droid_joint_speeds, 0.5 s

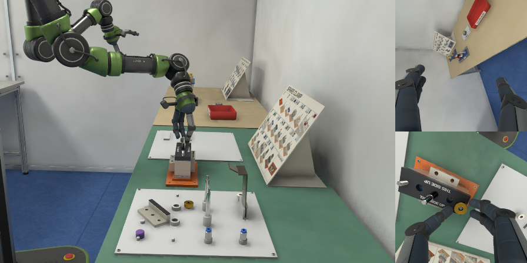R joints -8 18 69 -40 -83 -93, 582 -219 919, -1 0 -100, -25 97 0, 30, tips 0 -24 145, 12 23 147, -12 23 147. L joints 35 -4 130 0 -106 0, 469 491 1169, 71 50 -50, -41 -28 -87, 126, tips 0 75 145, 12 -74 147, -12 -74 147. Torso joints 806. Base. Camera 297 -1366 1282, 27 92 -28, 96 -27 4

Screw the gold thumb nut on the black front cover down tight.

[0.17, -0.22, 0.29, 0.81, 0.84, -1.83, 0.76, 0.000, 0.000, 0.000, 0.000, 0.000, 0.000, 0.000, 0.000, 0.000, 0.00, 0.00, 0.00, 0.00, 0.00, 0.00, 0.00, 0.000, 0.000, 0.000, 0.000, 0.000, 0.000, 0.000, 0.000, 0.000, 0.000, 0.000, 0.000, 0.000]
